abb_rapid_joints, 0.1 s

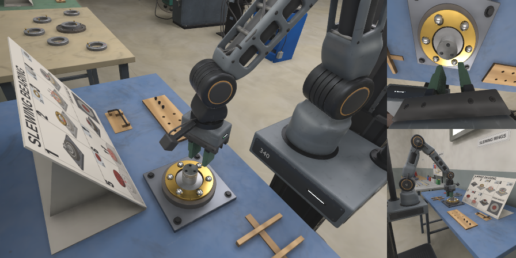R joints 14 13 129 0 39 -33, 394 -80 88, 0 0 -100, 33 -95 0, 28. Torso joints 505. Base. Camera 652 214 482, -47 -61 -63, -83 55 8
MoveAbsJ [13.5,12.8,128.6,0.2,38.6,-32.7], vmax, fine, tool0;
g_MoveTo 28.3;
Set_torso [505.0];
Set_base [0.0,0.0,0.0];

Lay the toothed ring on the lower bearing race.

MoveAbsJ [8.6,12.0,125.3,0.2,42.6,-25.4], vmax, fine, tool0;
g_MoveTo 34.5;
Set_base [-0.1,0.0,0.0];
